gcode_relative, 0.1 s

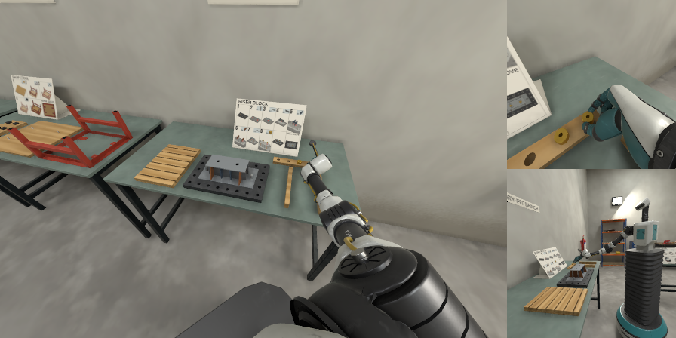R 508 -713 10, 64 -6 -77, -9 -100 0, 10, tips 15 30 125, 16 65 125, 6 44 64, -9 41 58, -21 41 52. Base. Head -32 42. Camera 73 -50 636, 62 -39 -68, -53 -85 1

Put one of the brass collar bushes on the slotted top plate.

G91 G1 X0.2 Y-0.2 Z11.9 A0.0 B0.0 C0.0 S0.0
